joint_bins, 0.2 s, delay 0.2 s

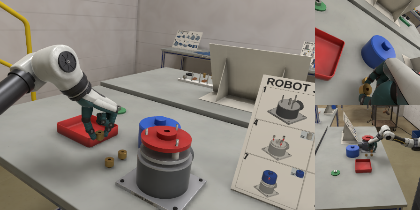R joints 13 43 110 30 -82 27, 488 -431 81, 0 0 -100, 97 -26 0, 8, tips 15 31 124, 15 64 125, 7 45 63, -10 43 56, -22 42 51. Torso joints 335. Base. Camera 79 -900 387, 77 54 -33, 60 -80 8

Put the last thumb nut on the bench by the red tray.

124 123 123 123 136 125 0 128 128 128 128 128 128 128 128 128 128 128 128 128 128 128 128 128 128 128
